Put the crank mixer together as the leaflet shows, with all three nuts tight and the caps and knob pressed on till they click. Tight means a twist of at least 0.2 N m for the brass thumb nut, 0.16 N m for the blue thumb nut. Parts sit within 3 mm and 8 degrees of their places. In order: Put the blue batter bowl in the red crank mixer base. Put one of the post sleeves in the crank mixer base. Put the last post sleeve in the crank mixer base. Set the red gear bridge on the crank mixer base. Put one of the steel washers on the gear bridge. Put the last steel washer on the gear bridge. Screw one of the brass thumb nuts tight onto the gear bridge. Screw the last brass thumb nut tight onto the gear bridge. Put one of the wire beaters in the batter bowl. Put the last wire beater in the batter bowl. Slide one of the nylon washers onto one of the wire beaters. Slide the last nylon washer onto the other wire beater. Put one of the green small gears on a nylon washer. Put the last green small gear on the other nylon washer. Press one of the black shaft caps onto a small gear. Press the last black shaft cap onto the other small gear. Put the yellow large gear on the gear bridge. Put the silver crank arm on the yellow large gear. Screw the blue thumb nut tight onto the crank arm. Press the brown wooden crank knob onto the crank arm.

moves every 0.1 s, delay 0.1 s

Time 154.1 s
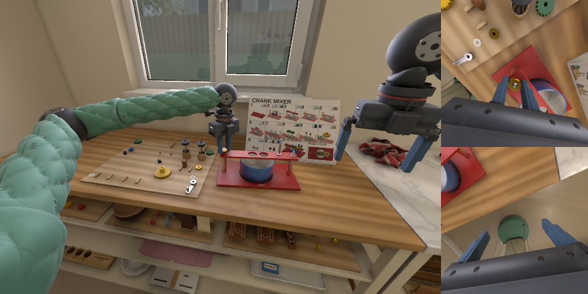C529 R579553329500600500592500462110e676520253 L503588403500600500592500540027e381548374

L500499498500556500500
L500498499500552500500e503503502
L500499499500533500500
L500499499500514500500
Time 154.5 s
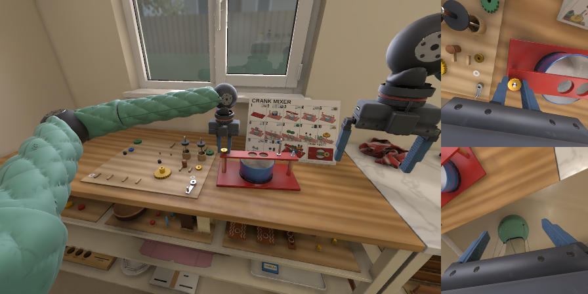C529 R579553329500600500592500462110e676520253 L503587403500600500594500467026e381549374

hold
hold
hold
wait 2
L500498499501510500500
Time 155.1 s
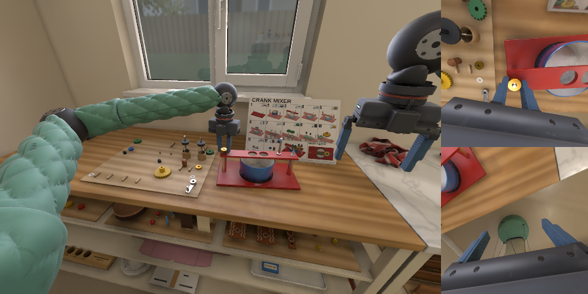C529 R579553329500600500592500462110e676520253 L503587403500600500593500463025e381549374

L500498499501517500500
L500498499500514500500
hold
hold
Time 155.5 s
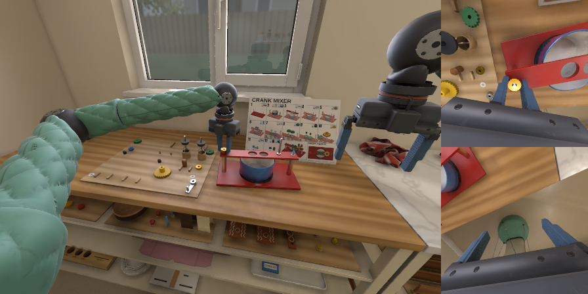C529 R579553329500600500592500462110e676520253 L503587403500600500586500449026e381549374

hold
hold
L500499499500501500514
L500499499500501500509
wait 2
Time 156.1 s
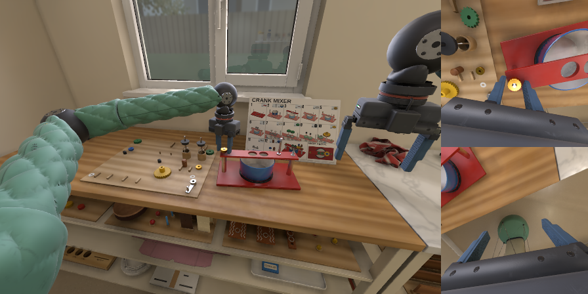C529 R579553329500600500592500462110e676520253 L503587403500600500586500448035e381549374

hold
L500498498
hold
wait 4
L499489499500499500504
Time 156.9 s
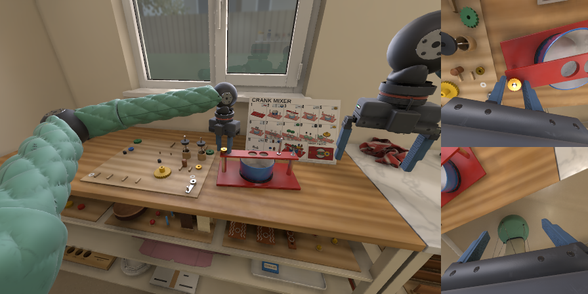C529 R579553329500600500592500462110e676520253 L503587403500600500585500448035e381549374

L498481499500498500500
L495480500501493500500
L493486500500489500500
L491490501500486500500e496497498
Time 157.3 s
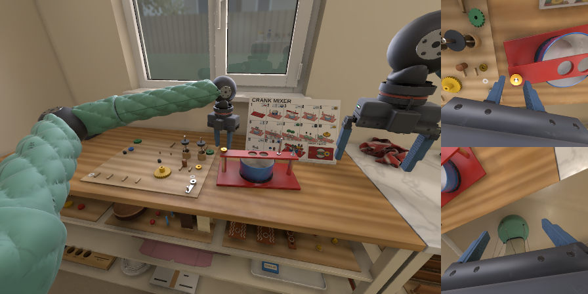C529 R579553329500600500592500462110e676520253 L501581404500600500590500456039e380547374

L491494501500487500500e496498498
L490497501500487500500e497498498
L491498501500487500500
L490498501500486500500
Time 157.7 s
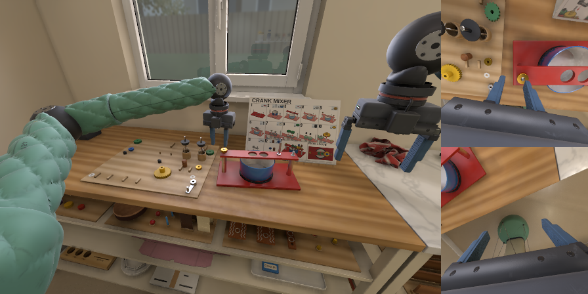C529 R579553329500600500592500462110e676520253 L497580405500600500596500474039e377546372

L490499501500485500500
L489501501500484500500
L489502501500483500500
L487504501500483500500
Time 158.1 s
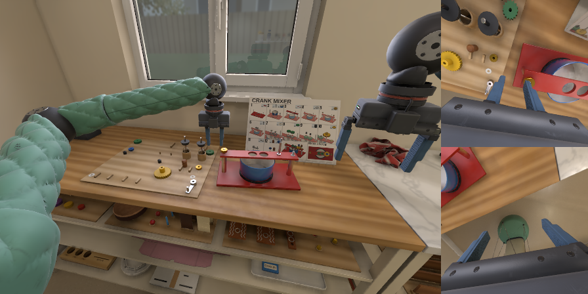C529 R579553329500600500592500462110e676520253 L493581405500600500600500496039e373547370

L486505501500481501500
L486507501500480501500
L487509501500481500500e494502496
L487511502501481500500
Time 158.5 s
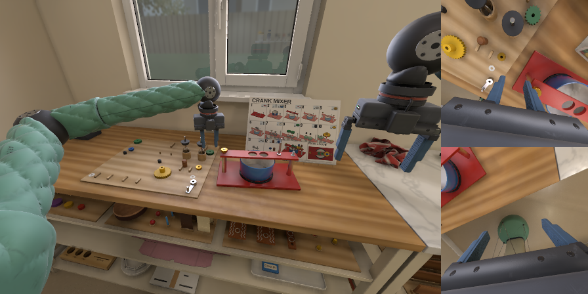C529 R579553329500600500592500462110e676520253 L487585406500600500597500523039e369548367

L486512502501480500500
L487515501500481500500
L486518502500481500500
L487520502500481500500
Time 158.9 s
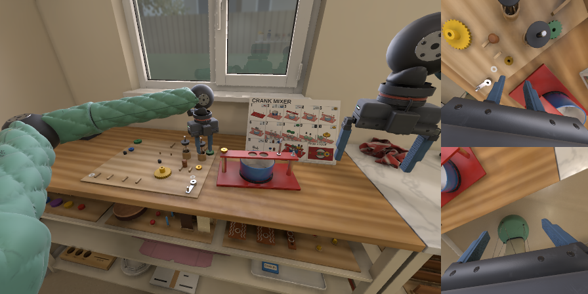C529 R579553329500600500592500462110e676520253 L481591408500600500587500549039e364551364

L487523501500481500500
L489524501500484500500
L491522501500487500500
L494518500500490500500e498506499
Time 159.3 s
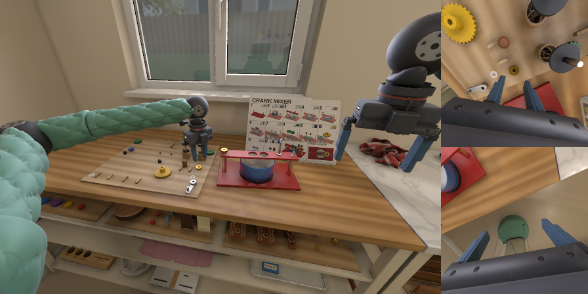C529 R579553329500600500592500462110e676520253 L477602409500600500573500568039e360555361

L496512499500493500500e500501500
L498506499501496500500e501502501
Le504504503
hold
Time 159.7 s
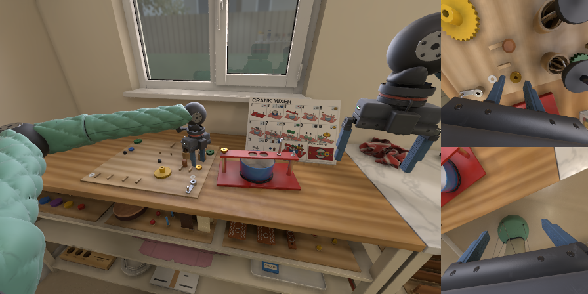C529 R579553329500600500592500462110e676520253 L475606409500600500568500573039e359556360

hold
hold
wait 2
L500504500
L500510501
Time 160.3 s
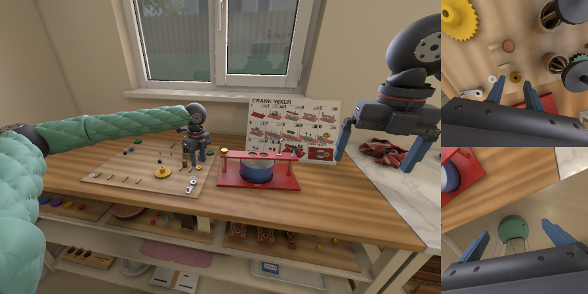C529 R579554329500600500592500462110e676520253 L475606409500600500569500573039e359556360

L501513501499500500500
L501512500
L501509499
L500506498
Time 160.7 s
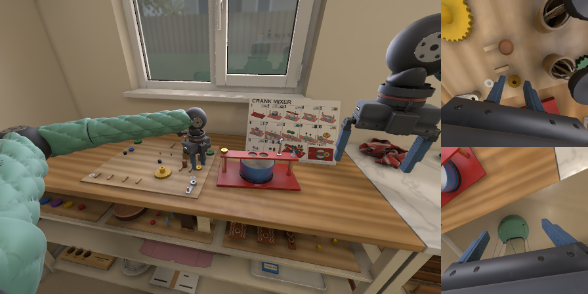C529 R579554329500600500592500462110e676520253 L475612410500600499569500573039e359558361

hold
hold
hold
L501499499500500500484
hold
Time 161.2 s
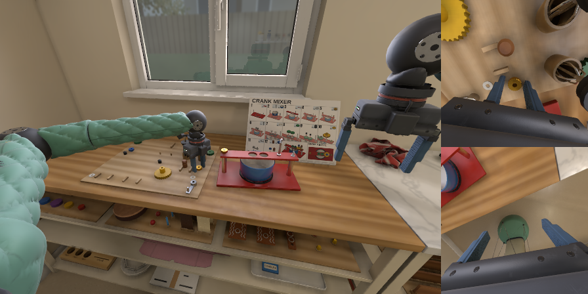C529 R579554329500600500592500462110e676520253 L475613410500600500569500573039e359559361

hold
L500498499
hold
hold
L501494499501500500496
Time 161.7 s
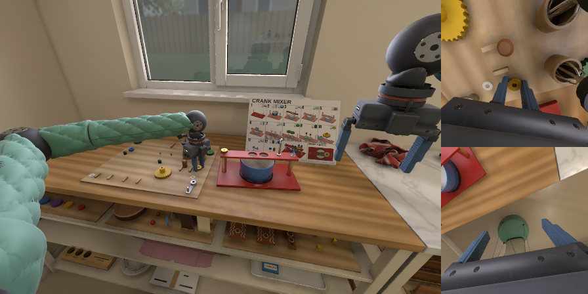C529 R579554329500600500592500462110e676520253 L475613410500600499569500573026e359559361

L501488499
L500484499
L500483498
L500487499
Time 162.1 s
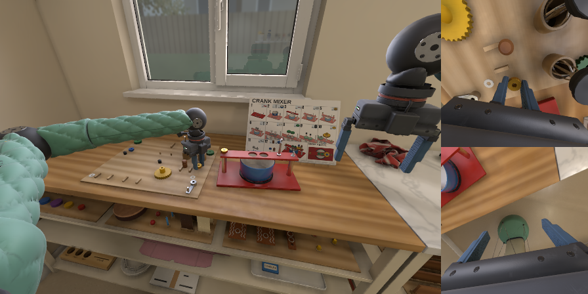C529 R579554329500600500592500462110e676520253 L475609410500600500569500573026e359557360

L501492499
hold
hold
hold
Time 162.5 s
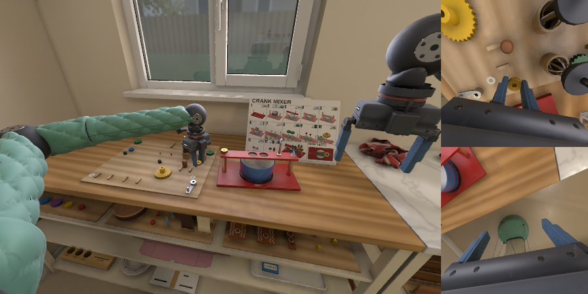C529 R579554329500600500592500462110e676520253 L476607410500600500569500573026e359557361

Re500504503 L502489498500499500500e506495505
L505479498500498500500e510492507
L512469498500495500500e516488511
L520464497500492500500
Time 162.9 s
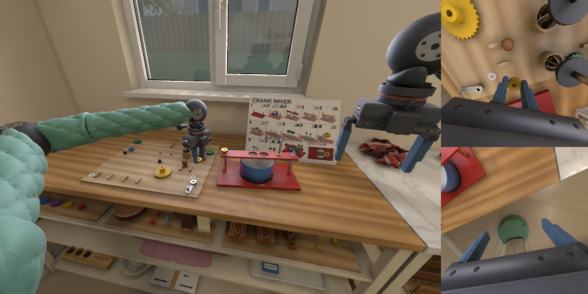C529 R579553329500600500592500462110e677520253 L478600410500600500566500575026e361553362

L530459496500489500500
L536459495500486500500
L541461494500483500500
L544464494500482500500
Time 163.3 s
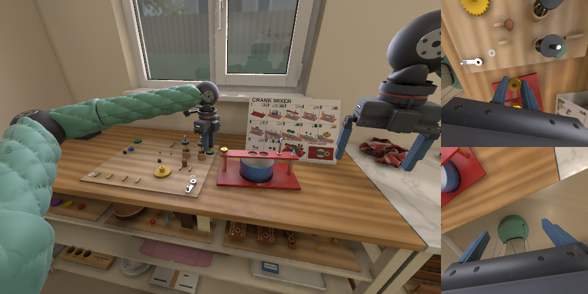C529 R579553329500600500592500462110e676520253 L491583408500600500550500586026e372546369

L546466494500481500500e545480523
L546470494500481500500
L546473494500481500500
L547477493500481500500
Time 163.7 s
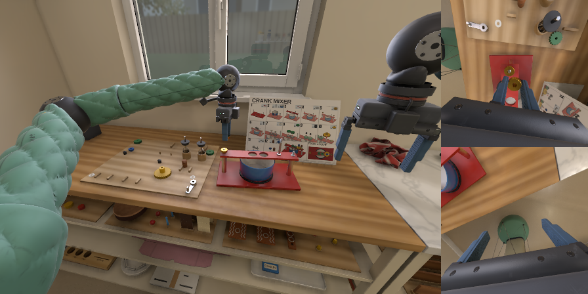C529 R579553329500600500592500462110e676520253 L510572406500600500525500597026e389539377

L546479494500481500500e545485515
L547481494500481500500
L547485494500481500500
L546489493501481500500
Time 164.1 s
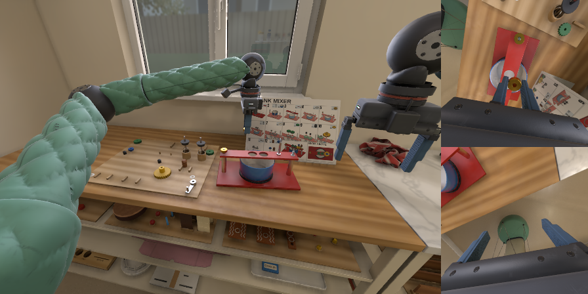C529 R579553329500600500592500462110e676520253 L529565403499600499498501600026e407532382

L544492494501481500500e545491509
L545495494500481499500e546493508
L544500494500481499500e545497507
L545506494501481499500e546499506
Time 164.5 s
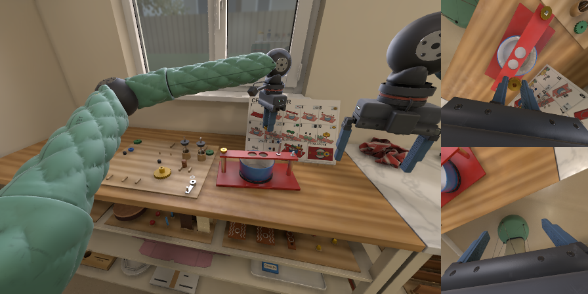C529 R579553329500600500592500462110e676520253 L548563401500600499471501596026e424528385

L545512494501481500500e546502505
L543518495500482500500e544505504
L535522496500485500500
L527521496500488499500
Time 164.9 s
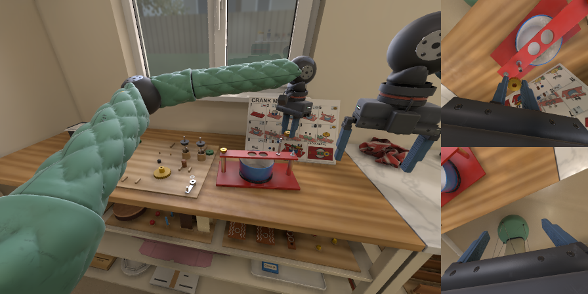C529 R579553329500600500592500462110e675520253 L566571399499600500447500585026e441528386

L517517497500492499500
L511513498500495499500
L505507499
hold
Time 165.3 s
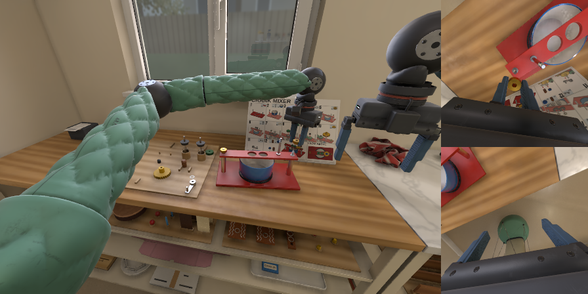C529 R578553329500600500592500462110e675520253 L571577398500600499440500580026e446531386

hold
L498498499
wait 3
L497498500
hold
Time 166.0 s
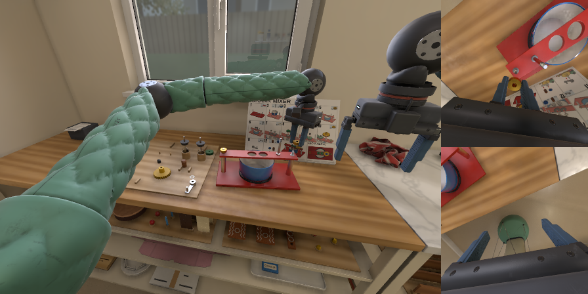C529 R578553329500600500592500462110e675520253 L571577398500600499441500580026e445531386

hold
hold
L499499499
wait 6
L496504497501500500500
L493510495
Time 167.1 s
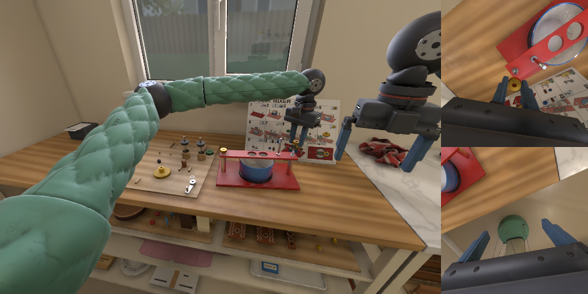C529 R578553329500600500592500462110e675520253 L571578398500600500441500580026e445532386

L493513495
L495510497
L498505498
hold
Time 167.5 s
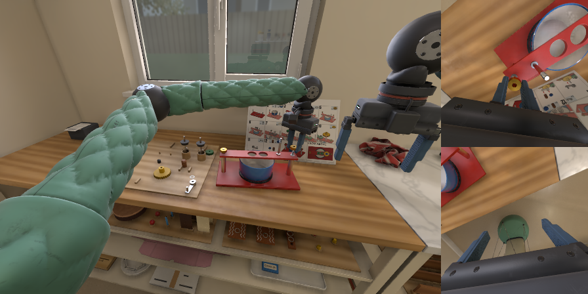C529 R579553329500600500592500462110e675520253 L569583397500600500441500580026e443534387

hold
hold
L499500500
L499502500
L499504500
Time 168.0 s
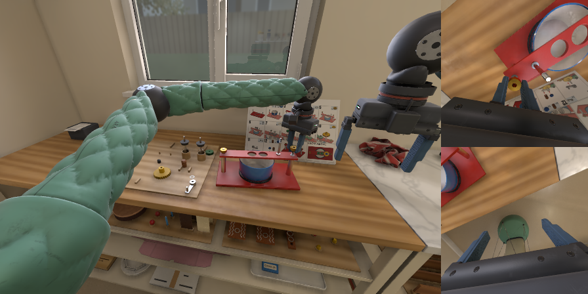C529 R579553329500600500592500462110e675520253 L569583397500600500441500580026e443535387

L498505499
L498506499e504505501
L499506499e505505501
Le505505501
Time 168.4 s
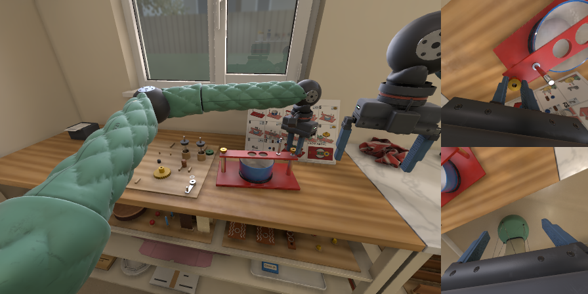C529 R578553329500600500592500462110e675520253 L569586397500600500441500580026e443535387

hold
hold
hold
L498499499500500500490
hold
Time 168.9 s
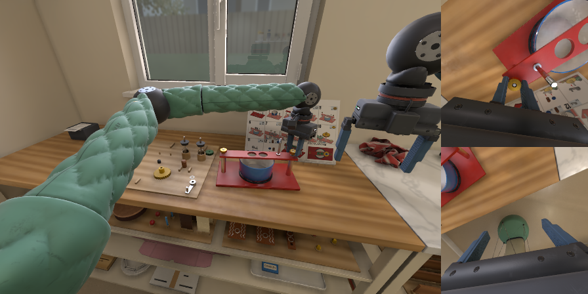C529 R578553329500600500592500462110e675520253 L569587397500600500441500580026e443536387

hold
hold
L498499499500511500500
L498499499500531500500e505507501
L498499499500547500500
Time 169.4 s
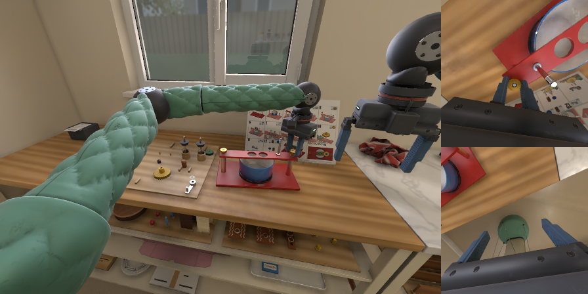C529 R578553329500600500592500462110e675520253 L569587397500600500449500586026e443537387

L498499499500554500500
L498499499500554500500e506512502
L498499499500554500500
L498499499500555500500e505507501
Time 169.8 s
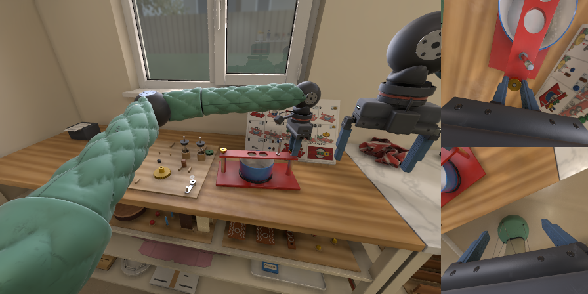C529 R578553329500600500592500462110e675520253 L569587397500600500520500598026e443540388

L498498499500555500500
L498498499500555500500
L498498499500554500500e505509501
L498498499500555500500
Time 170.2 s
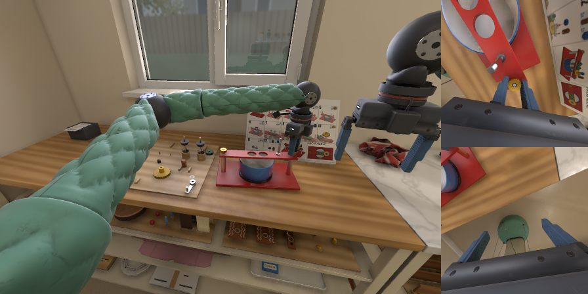C529 R578553329500600500592500462110e675520253 L569586397500600500583500555026e443541388

L498498498500554500500
L498498498500555500500e504508501
L498498498500555500500
L498498498500555500500
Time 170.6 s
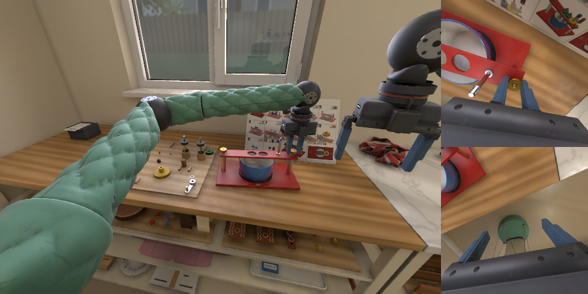C529 R578553329500600500592500462110e675520252 L569586397500600500598500481026e443543388

L498498498500554500500e505509501
L498498498500555500500
L498498499500555500500e506507501
L497498499500544500500
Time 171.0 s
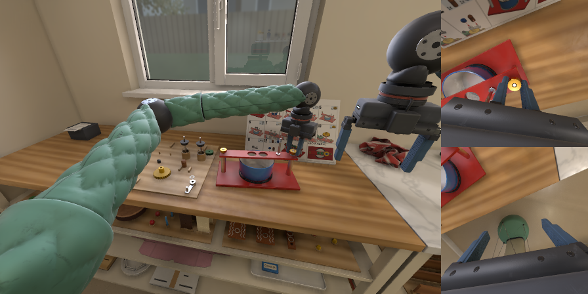C529 R578553329500600500592500462110e675520253 L569587397500600500558500419026e444546389

L497498499500522500500
hold
L497498499500501501500
hold
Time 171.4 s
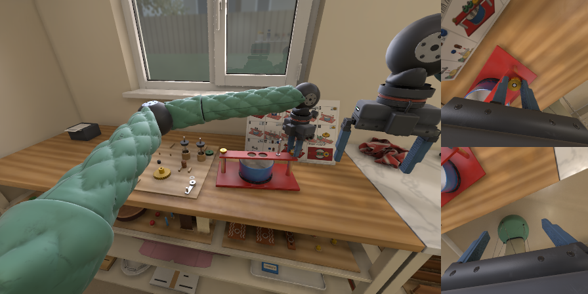C529 R578554329500600500592500462110e675520253 L569587397501600500532500405026e443547389

L497498499500500500514
L497498499500500500508
hold
hold
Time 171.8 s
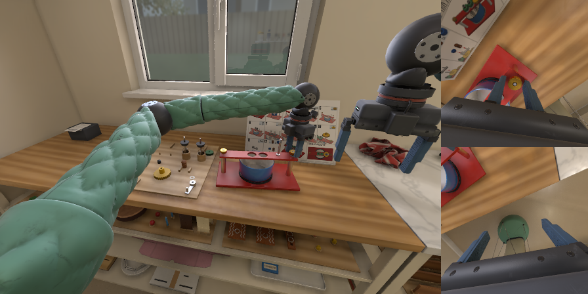C529 R578554329500600500592500462110e676520253 L569587397501600500532500405034e443547389

L500500500
L500502500
L500502500500489500500
L499500500500467500500e506501500
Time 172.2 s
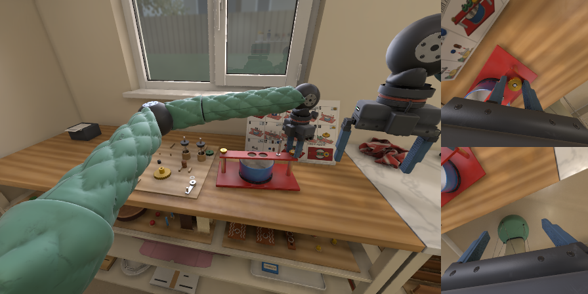C529 R579554329500600500592500462110e675520253 L569588397500600500537500407034e444548389

L499499499500451500500
L498498499500445500500e505498500
L498498499500445500500
L499498499500444500500e503496499
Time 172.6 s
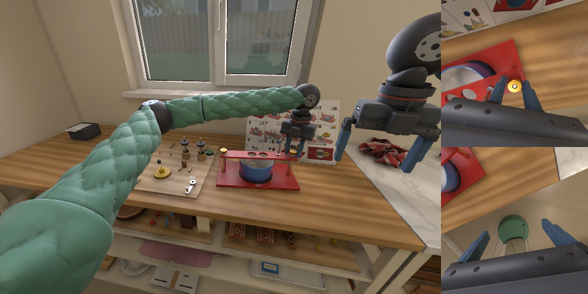C529 R578554329500600500592500462110e675520253 L569588397500600500590500457034e444546389

L499499499500445500500
L499498500500444500500
L499497500500445500500e504498500
L499499499500444500500
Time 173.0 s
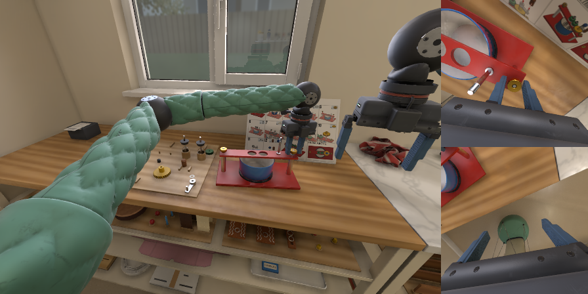C529 R578553329500600500592500462110e675520253 L569587397500600500594500534034e443542388

L499498499500445500500e505498500
L498499499500444500500
L498499500500444500500e504498500
L499499499500444500500
